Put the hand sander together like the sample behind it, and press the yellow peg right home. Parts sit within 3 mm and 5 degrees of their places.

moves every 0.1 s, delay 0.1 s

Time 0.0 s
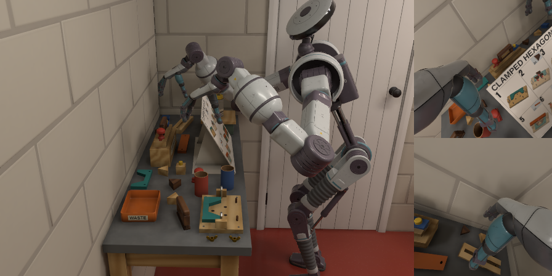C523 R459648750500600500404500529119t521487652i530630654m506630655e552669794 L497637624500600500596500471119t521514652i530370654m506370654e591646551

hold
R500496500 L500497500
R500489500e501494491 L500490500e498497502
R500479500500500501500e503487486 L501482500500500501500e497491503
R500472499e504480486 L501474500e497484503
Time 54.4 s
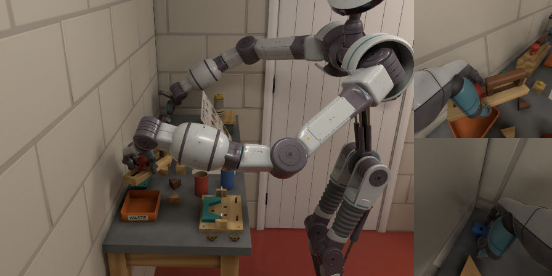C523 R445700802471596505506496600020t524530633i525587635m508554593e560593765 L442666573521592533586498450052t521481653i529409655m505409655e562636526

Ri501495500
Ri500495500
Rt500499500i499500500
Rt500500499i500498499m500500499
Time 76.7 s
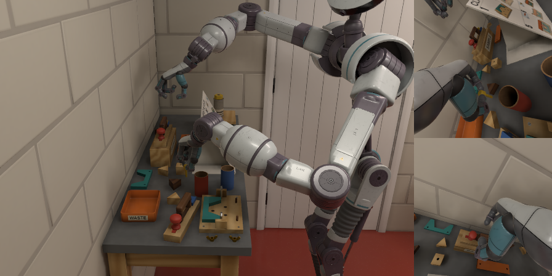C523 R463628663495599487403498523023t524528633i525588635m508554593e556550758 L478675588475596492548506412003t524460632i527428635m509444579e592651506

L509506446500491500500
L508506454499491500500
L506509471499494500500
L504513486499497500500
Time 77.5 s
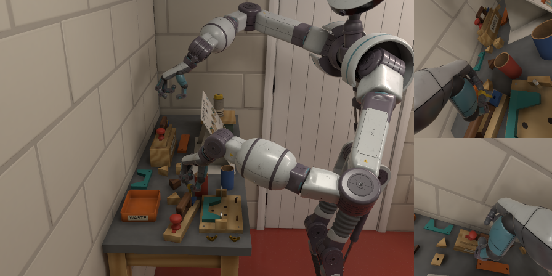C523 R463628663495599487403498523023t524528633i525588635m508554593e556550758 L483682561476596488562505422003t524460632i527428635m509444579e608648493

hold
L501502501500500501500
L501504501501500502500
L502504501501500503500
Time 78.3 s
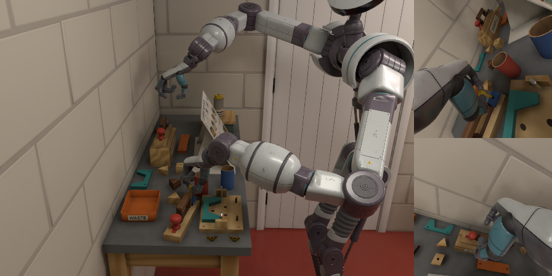C523 R463628663495599487403498523023t524528633i525588635m508554593e556550758 L484684561472595489562510422003t524460632i527428635m509444579e611649492

hold
L500501500
L500503501499500500500
L500505502
L500506502499500500500
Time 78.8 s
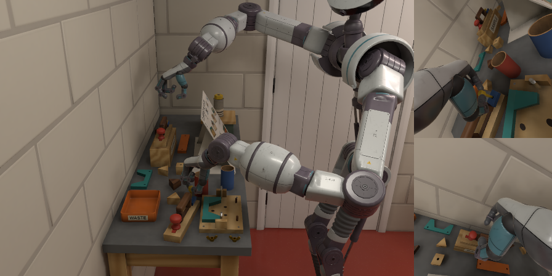C523 R463628663495599487403498523023t524528633i525588635m508554593e556550758 L484685561472595488562509422003t524460632i527428635m509444579e611649492

L499506500
L499506500
L500505500
L501505501
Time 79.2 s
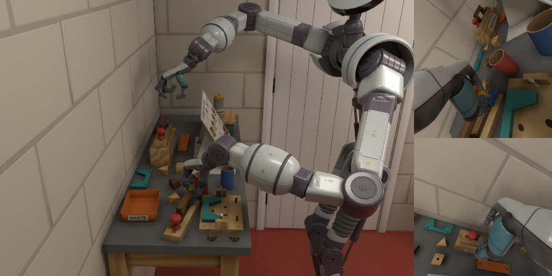C523 R463628663495599487403498523023t524528633i525588635m508554593e556550758 L483687562472595488562508422003t524460632i527428635m509444579e611650493

L500505500
Lt502492498i502508496
Lt502491497i502509495
L500502500i502509496
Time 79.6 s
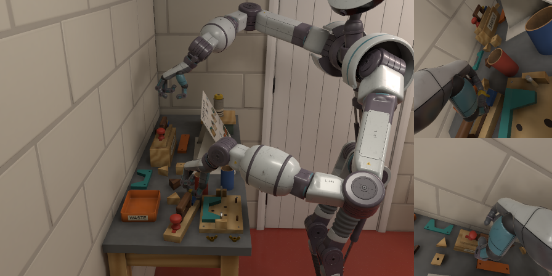C523 R463628663495599487403498523023t524528633i525588635m508554593e556550758 L484688562471595488562509422003t524460632i527428635m509444579e612650493

hold
Li501509495
L500504500t502488495i502512493
L500506500
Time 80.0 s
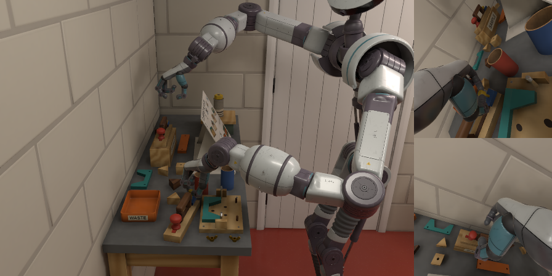C523 R463628663495599487403498523023t524528633i525588635m508554593e556550758 L484688562471595488562509422003t524460632i527428635m509444579e612650493

L500508500i502513493
L500508500
L500508500
L500509500
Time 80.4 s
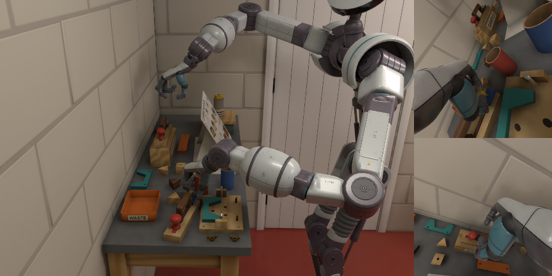C523 R463628663495599487403498523023t524528633i525588635m508554593e556550758 L484690562471595488562509422003t524460632i527428635m509444579e612651494

L500511500
L499512500
L500513500
L500513500
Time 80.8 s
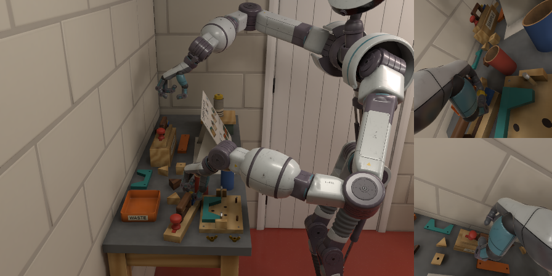C523 R463628663495599487403498523023t524528633i525588635m508554593e556550758 L483692562471595488562509422003t523459631i527428635m509444579e612651494

L501511500
L501511500
hold
hold
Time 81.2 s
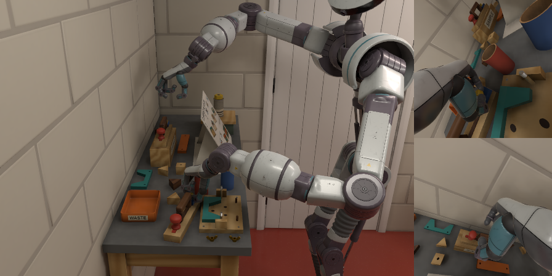C523 R463628663495599487403498523023t524528633i525588635m508554593e556550758 L484694562471595488562509422001t523458630i527429633m509444579e613652494

hold
hold
L500505499t504490498i502510496
L500503499t502496499i501505498
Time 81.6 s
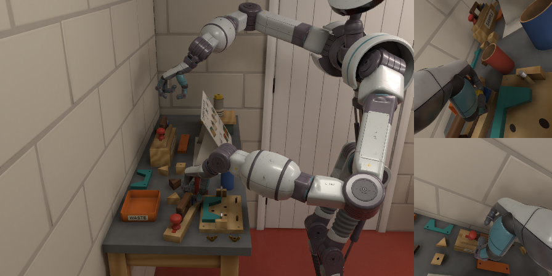C523 R463628663495599487403498523023t524528633i525588635m508554593e556550758 L484694562471595488562509422001t523458631i527429633m509444579e613652494

L500501499t500500499i500501500
L499498499t500501500i500500499
L499493498i500500499
L499487498t500501500i500499500
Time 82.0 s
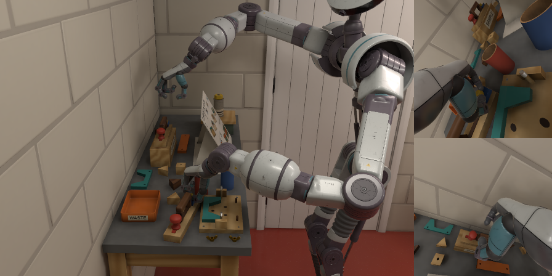C523 R463628663495599487403498523023t524528633i525588635m508554593e556550758 L484694562472595488562508422004t523460631i527427634m509444579e613652494

L499484498t500502500i500499500
L498486498t500505500i499494500m500501502
L499492499t501505501i499491500m500501507
Lm500502509
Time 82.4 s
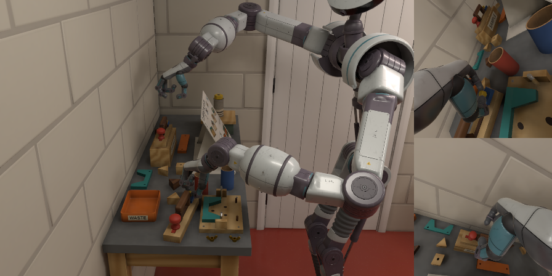C523 R463627663495599487403498523023t524528633i525588635m508554593e556550758 L483688561471595488562509422008t523463631i527425634m509445579e612650493

Lt501500502i499497501m500501509
L500501499m500500506
Lm500499504
hold
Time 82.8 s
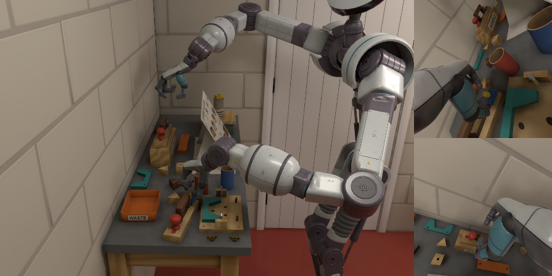C523 R463628663495599487403498523023t524528633i525588635m508554593e556550758 L483687561471595488562509422013t524465633i526418635m509446591e611650493

Lt500497500i500503500m500500502
Lt500496500i500505500m500500501
hold
Lt500498500i500505500
Lt500498500i500505500
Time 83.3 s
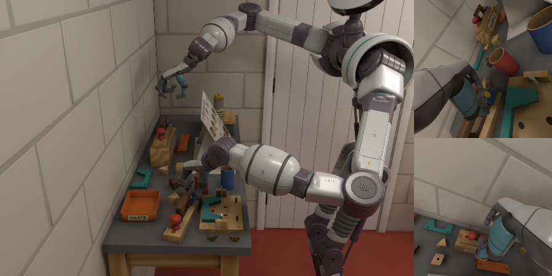C523 R463628663495599487403498523023t524528633i525588635m508554593e556550758 L483687561471595488562508422007t524462633i526422635m509446593e611650493

Li501505500
Lt500497500i501505500
Lt500496500i501505500
Lt500496500i500505500
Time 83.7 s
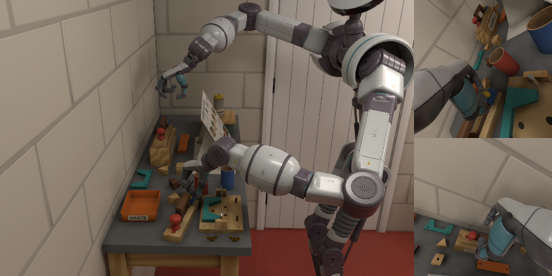C523 R463628663495599487403498523023t524528633i525588635m508554593e556550758 L483687561471595488562508422002t524460633i527428635m509446593e611650493

Lt500496500i500505500
Lt500496500
Lt500495500
Lt500495500
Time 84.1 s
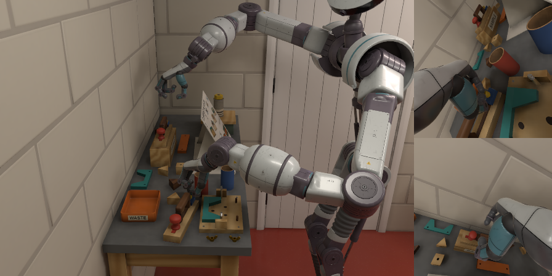C523 R463628663495599487403498523023t524528633i525588635m508554593e556550758 L483687561471595488562508422000t524455634i528434636m509446593e611650493

Lt500495500
L499501500t501496497i501505497m500500499
L498503500t502490494i502511494m500500496
L497505500t503484490i504516490
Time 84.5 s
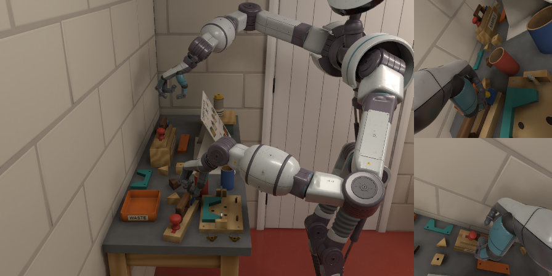C523 R463628663495599487403498523023t524528633i525588635m508554593e556550758 L483688561471595488562508422000t524450634i528434636m509446593e611650493

L498505500t503483490i504516490m500500496
L500507499m500500496
L501509500m500500496
L500511500i503515491m500500496
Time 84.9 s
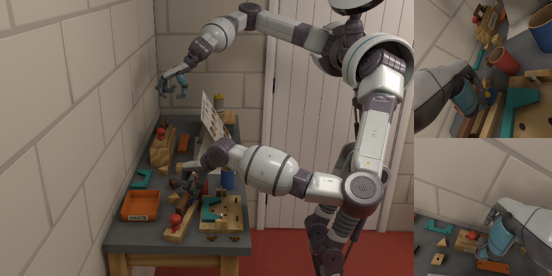C523 R463628663495599487403498523023t524528633i525588635m508554593e556550758 L482688561471595488562509422000t524450633i528436634m509446587e611650493

L499512500m500500496
L499512500m500500496
L500512500m500500496
L501513499m500499497
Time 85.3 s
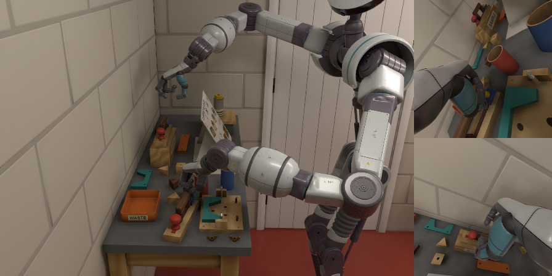C523 R463628663495599487403498523023t524528633i525588635m508554593e556550758 L482690561471595488562509422000t524450632i529436634m509446582e611651494

L500515499
L500516499m500499499
R498501499 L499501499500500500500
hold
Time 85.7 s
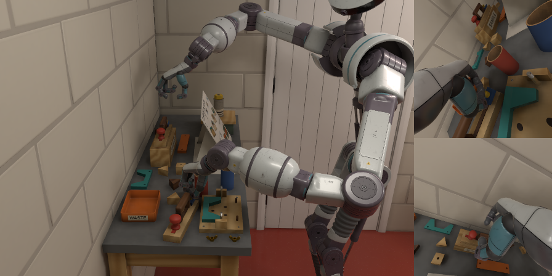C523 R464628663495599487403498523023t524528633i525588635m508554593e556550758 L482690561471595488562509422000t524450632i529436633m509444579e611651494

R498499499 L498502500
hold
hold
hold
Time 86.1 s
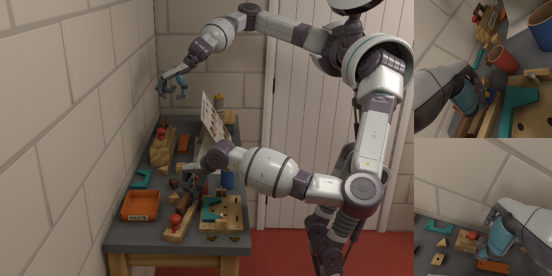C523 R463628663495599487403498523023t524528633i525588635m508554593e556550758 L482690561472595489562509422000t524450632i529436634m509444579e611651494

L501492500499500500500t503484491
L503479499t502494497i501504496m500501504
L506461498t500510500i498487500m500502509
L511451497t500518501i497482501m500499510
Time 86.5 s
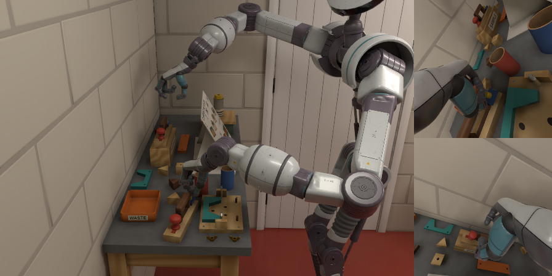C523 R463628663495599487403498523023t524528633i525588635m508554593e556550758 L483686560471595488562509422000t524450633i529436634m509445580e611649492

L513446497t500521502i497478502m500500508
L512449496t500513501i498486501m500500506
L509460497t500506500
L506474498
